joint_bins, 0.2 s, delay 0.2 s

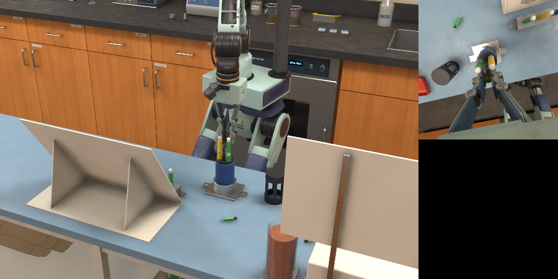R joints -30 30 3 90 -2 60 20, 478 281 979, -1 0 -100, 23 -97 0, 12. Torso joints 336. Camera 1574 1042 1691, -70 -53 -48, -60 80 -1

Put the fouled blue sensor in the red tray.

128 128 128 126 128 130 128 0 128
